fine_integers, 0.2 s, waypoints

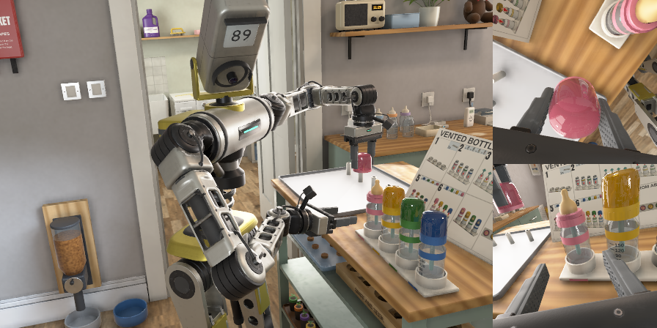R 309 138 99, 56 81 -14, 82 -57 0, 70. L 305 355 186, 0 0 -100, -53 -85 0, 55. Base. Camera 647 -977 598, -47 83 -28, 88 48 -6
30874,13759,9855,-17721,-9317,-15409,7034,30504,35528,18632,-30194,8576,74,5487,0,0,0

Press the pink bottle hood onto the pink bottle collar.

30884,13748,9858,-17712,-9320,-15405,7034,32959,31338,20717,-30012,9227,75,4498,-13,2,-3
